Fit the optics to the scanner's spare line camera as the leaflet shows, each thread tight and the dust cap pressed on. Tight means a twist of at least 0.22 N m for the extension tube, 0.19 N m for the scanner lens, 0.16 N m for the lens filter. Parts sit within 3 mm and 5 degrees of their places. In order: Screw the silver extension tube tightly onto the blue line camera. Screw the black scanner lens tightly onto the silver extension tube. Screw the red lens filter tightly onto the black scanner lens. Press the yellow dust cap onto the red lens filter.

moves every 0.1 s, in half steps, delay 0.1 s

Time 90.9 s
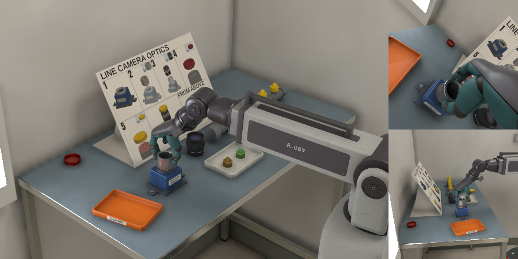C531 R474748631500600500421500561043t514516622i524574623m506574623r492529564l483531557e520699604

R500502500500536500500
R500502500500536500500
R500502500500538500500t505518496i498490498
R500502500499538498500
R498502501499536498500
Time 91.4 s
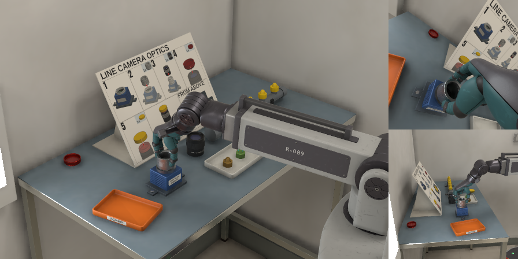C531 R474748631499600500446500584043t515517622i524574623m506574623r492529564l483531557e515699599

R498502501502536499500
R498502501500536500500
R498502501500536500500
R498502501500536500500
R498502501499538498500
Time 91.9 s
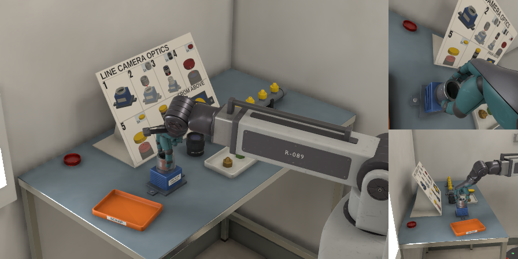C531 R474748631499600500474500597043t516517622i523574623m506574623r492529564l483531557e508699595

R498502499499538498500t502518497
R498502499500536500500
R498502501500536500500
R498502501499536498500
R498502499499536498500
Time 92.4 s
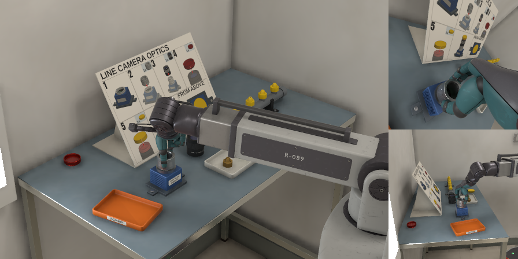C531 R474748631500600500512500599043t515517622i523574623m506575623r492529564l483531557e499699594

R499502498500536500500
R500502500500536500500
R498502501500538500500
R498502501500538500500
R500502500499536498500
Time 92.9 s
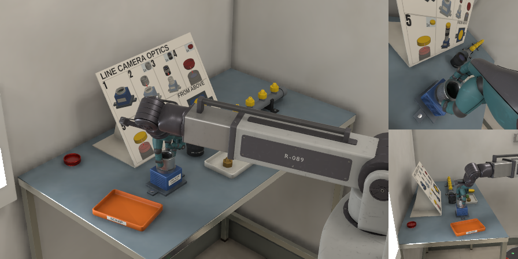C531 R474748631499600501546500589043t516517622i524575623m506575623r492529564l483531557e490699595

R500502500498536499500
R498502501498536501500
R498502501500530500500t500517497
R498502501499524498500
R498502501499520498500
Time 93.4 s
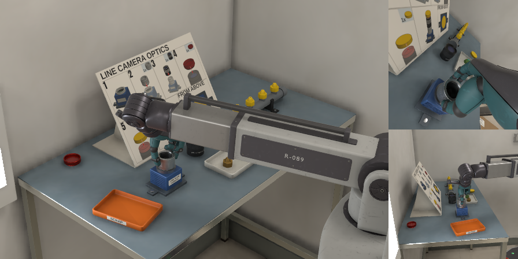C531 R475748631500600500570500571043t516517622i524575623m506575623r492529564l483531557e482699599

R500502500500516500500
R500502500
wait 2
Rt501509499i500494500m500494499r500500499
Rt500501500i500501500m500501500r500499500
Rt500499500r499500500
Rr500500499
Rt500499500i499500500m500501500r500501500
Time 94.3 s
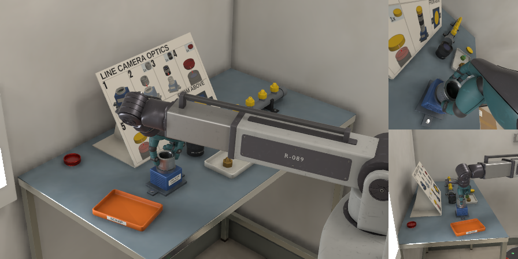C531 R474748631500600500577500564046t515516623i524577623m506577623r492528565l483531557e479699601

Rt500499500i500501500
Rt500495500i500505500m500505500l500500501
Rt500493500i500510500m500508500r499501504l500500502
Ri500508500m500508500r499501506l500500508
Rt500497499i500504500l500501510
Rl500500506
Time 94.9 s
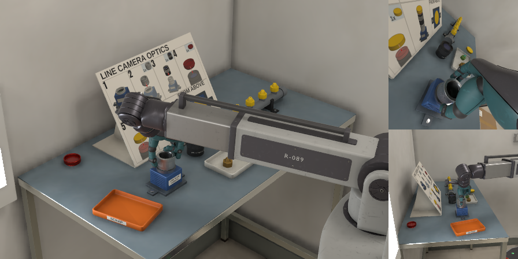C531 R474748630500600500577500564062t515509623i524586623m506585623r492530570l483531561e479699601

Rr500501503
R501502502500498500500r500501503l500501502
R501502502500492500500r500501503
R499500502500484500500r500501503l500501502
R499500502500480500500l500501502
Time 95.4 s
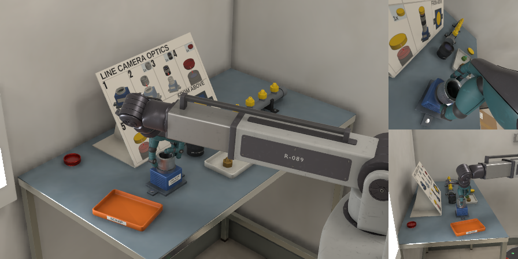C531 R474748631500600500574500568062t515509622i524586623m506586623r492531575l482532567e480699600

R501500502500474500500r500500502l500500504
R501500502500468500500
R501500502500464500500l500500502
R499500502500464500500
R499500502500462500500
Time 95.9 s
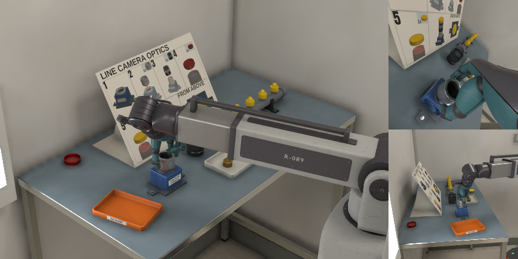C531 R474748631500600500551500586062t515509622i524586623m506586623r492532578l482532570e486699597

R501500502500462500500
R501500502500464500500
R499500502501464502500
R499500502501462502500
R501498502500462500500
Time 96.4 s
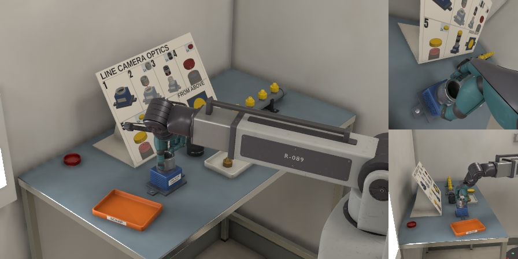C531 R474748631500600500517500599062t515509622i524586623m506586623r492532578l482532570e495699594

R500500500498464501500
R500500500499464502500
R501500502501462502500
R501500502500462500500
R498500501500464500500
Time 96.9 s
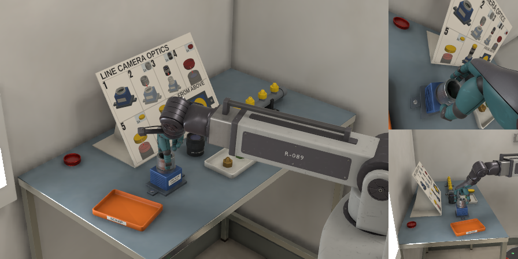C531 R474748631500600500480500598062t515509622i524586623m506586623r492532578l482532570e505699594

R498500501500464500500
R499500502500464500500
R501500502499464502500
R501500502499462502500
R499500502500462500500
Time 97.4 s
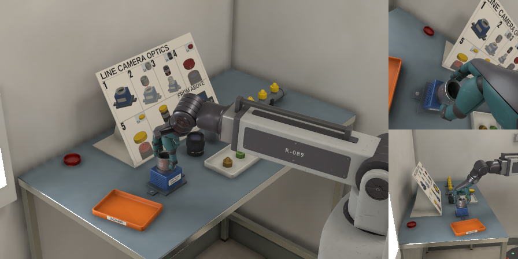C531 R474748630500600500447500585062t515509622i524586623m506586623r492532578l482532570e513699597

R499500502500464500500
R501500502500464500500
R501500502498462501500
R499500502498462501500
R499500502501464502500
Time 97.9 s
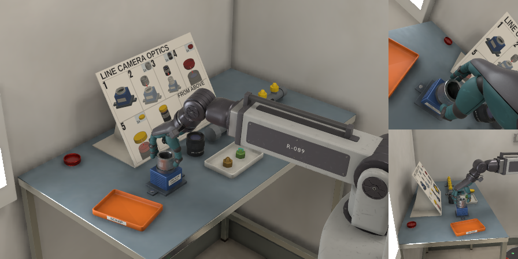C531 R474748630500600500420500560062t515509622i524586623m506586623r492532578l482532570e519699603

R499500502500464500500
R498502501498462501500
R499502502498462501500
R501500502500464500500
R501500502500464500500
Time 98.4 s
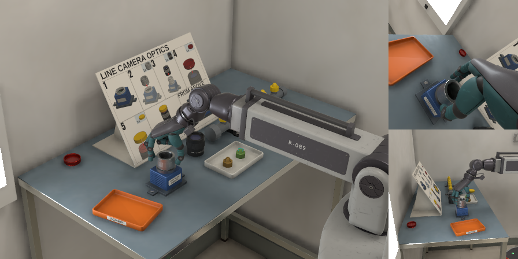C531 R474748630500600500404500528062t515509622i524586623m506586623r492532578l482532570e521699611

R500500500498462501500
R501502502498462501500
R499502502500462500500
R499500502500464500500
R500500500499464498500
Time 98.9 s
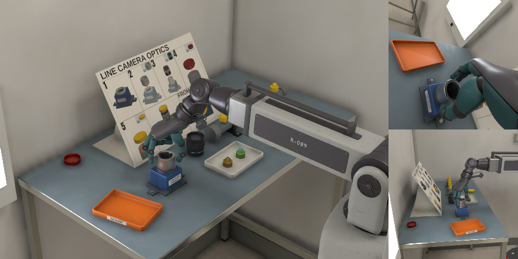C531 R474748630500600501400500492062t515509622i524586623m506586623r492532578l482532570e521699619

R500502500498462499500
R499500502498462501500
R499500502500464500500
R498500501500468500500
R501500502498472499500
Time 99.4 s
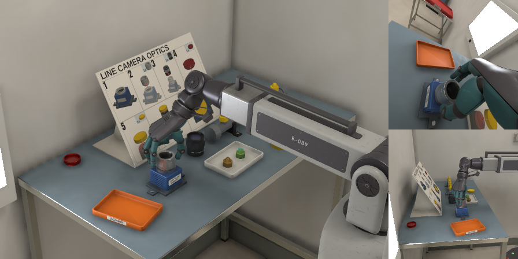C531 R474748630500600501409500458062t515509622i524586623m506586623r492532578l482532570e517699628

R501500502498478499500
R499500502500484500500
R499500502500488500500
hold
hold
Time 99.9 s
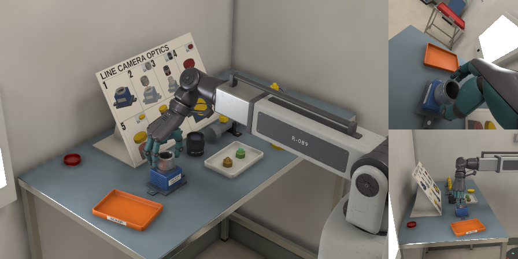C531 R474748630500600500418500443062t515509622i524586623m506586623r492532578l482532570e513699633

hold
R500500500t500502500i500496500m500497500
R502500499t500504500i500495500m500495500
Ri500495500m500495500
Rt500503500i500495500m500495500
Rt500503500i500495500m500495500
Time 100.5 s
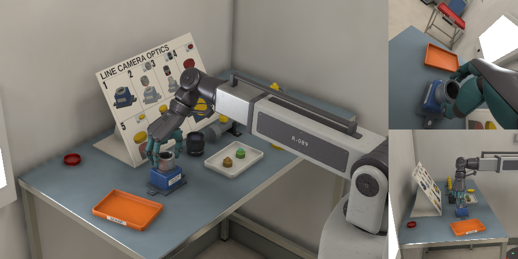C531 R474748630500600500418500443054t515512622i524581623m506581623r492532578l482532570e513699632

Ri500495500m500495500
Rt500503500i500495500m500495500
Rt500498500i500495500m500495500
Ri500495500m500495500
Rt500503500i500499500m500499500
